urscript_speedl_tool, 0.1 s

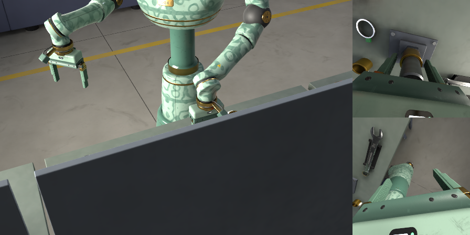R -403 836 1291, 0 100 0, -92 0 38, 110. L 71 988 1165, 0 100 0, -93 0 -37, 72. Base. Camera 1927, -2 62 79, 100 4 0

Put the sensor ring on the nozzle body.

speedl(in_tool([0.000, 0.000, 0.000, 0.00, 0.00, 0.00]), a=5) # right
rq_move(0) # right
speedl(in_tool([0.001, -0.003, -0.218, 0.00, 0.00, 0.00]), a=5) # left
rq_move(87) # left
set_base([0.000, 0.000, 0.00])
